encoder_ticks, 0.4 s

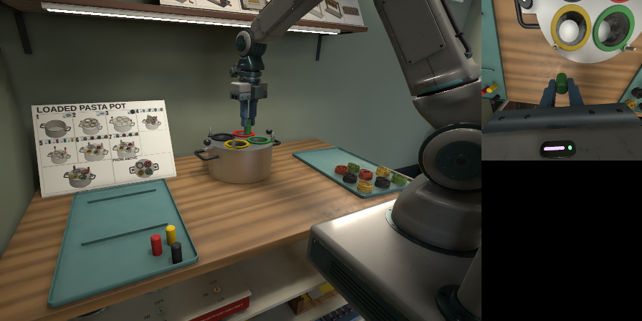R joints -26 25 -9 97 5 59 1, 546 163 1120, 0 0 -100, 23 -97 0, 20. Torso joints 615. Base. Camera -141 531 1308, 83 -42 -38, -44 -90 2
1757,2335,1942,3147,2104,2714,2062,20,615,0,0,2048

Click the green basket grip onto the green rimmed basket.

1855,2371,1900,3075,2124,2753,2047,0,615,0,0,2048
